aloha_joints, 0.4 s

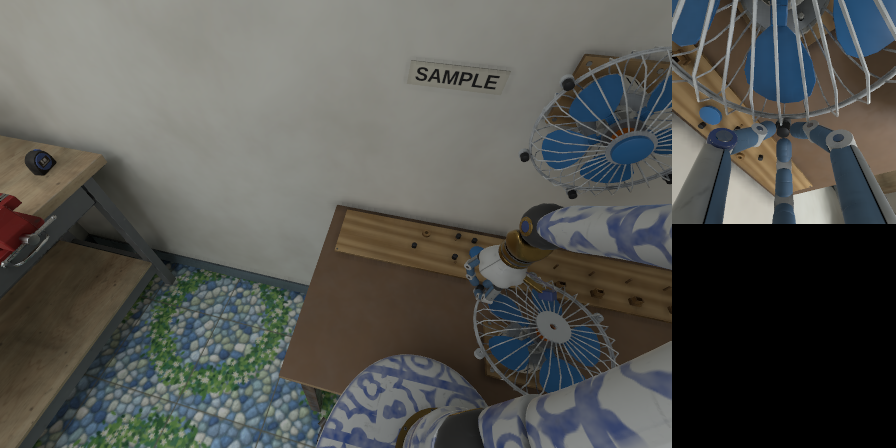R joints 67 26 59 130 -31 35 -103, 409 -76 913, 10 6 -99, -46 89 0, 15, tips 0 -19 146, 14 9 146, -9 5 143. Torso joints 529. Base. Camera 14 168 1548, 61 14 -78, 23 -97 0
[1.170, 0.446, 1.032, 2.270, -0.549, 0.615, -1.803, 0.10, 0.000, -0.019, 0.146, 0.014, 0.009, 0.146, -0.009, 0.005, 0.143, 0.529, 0.000, 0.000, 0.000]

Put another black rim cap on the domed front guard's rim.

[1.182, 0.439, 1.046, 2.267, -0.536, 0.624, -1.813, 0.14, 0.000, -0.021, 0.146, 0.018, 0.010, 0.146, -0.012, 0.007, 0.144, 0.529, 0.000, 0.000, 0.000]
